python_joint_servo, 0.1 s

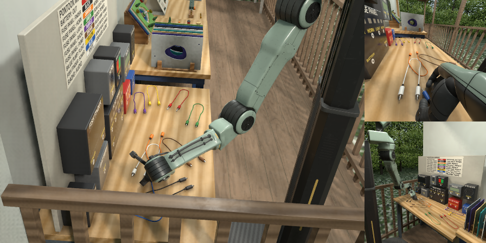R joints -51 23 57 -37 -108 167, 493 252 7, 46 -16 -87, -32 -95 0, 22, tips 22 28 129, 22 85 131, 8 53 90, -14 49 79. Torso joints 695. Base. Camera 130 1264 964, 20 -82 -54, -96 -28 6
arm.servo_j([-0.892, 0.407, 1.000, -0.647, -1.887, 2.907])
arm.gripper.move(0.022)
arm.move_thumb(0.022, 0.028, 0.129)
arm.move_index(0.022, 0.085, 0.131)
arm.move_middle(0.008, 0.053, 0.090)
arm.move_ring(-0.014, 0.049, 0.079)
torso.move(0.695)
base.move(0.000, 0.000, 0.000)

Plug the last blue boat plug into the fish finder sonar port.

arm.servo_j([-0.891, 0.412, 0.971, -0.643, -1.866, 2.922])
arm.gripper.move(0.021)
arm.move_thumb(0.022, 0.029, 0.129)
arm.move_index(0.022, 0.084, 0.131)
arm.move_ring(-0.014, 0.048, 0.079)
